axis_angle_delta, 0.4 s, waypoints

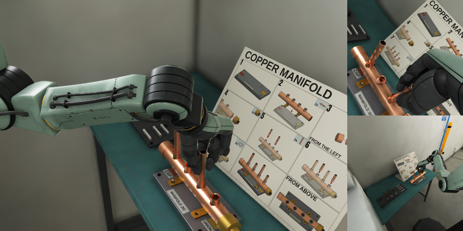R 339 -468 129, 1 -2 -100, 100 -3 1, 4, tips 20 43 148, 31 65 149, 8 68 150, -14 52 68. Base. Camera -189 -780 641, 68 49 -54, 59 -81 0

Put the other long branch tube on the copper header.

position: 0.0 0.0 -0.1; rotation: -0.93 0.33 -0.17 0.1; gripper: 0.6; thumb: 0.0 -0.1 0.0; index: 0.0 0.1 0.0; middle: 0.0 0.1 0.0; ring: 0.0 0.0 0.0
base: 0.0 0.0 0.0
